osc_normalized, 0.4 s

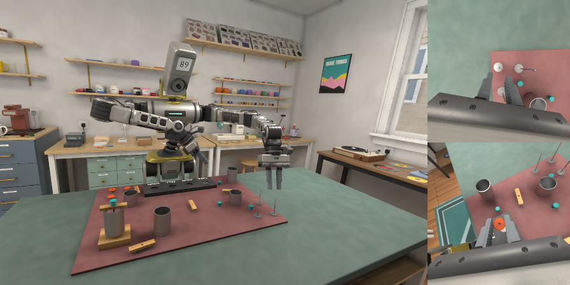R 369 94 976, 17 65 -74, 97 -25 0, 24. L 653 275 951, 33 -8 -94, -25 -97 0, 26. Base. Camera 1206 -222 1269, -90 38 -22, 38 92 6

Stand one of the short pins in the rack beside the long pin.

[0.003, 0.025, -0.074, 0.000, 0.000, 0.000, 0.62, 0.003, -0.001, -0.003, 0.000, 0.000, 0.000, 0.53, 0.000, 0.000, 0.000]
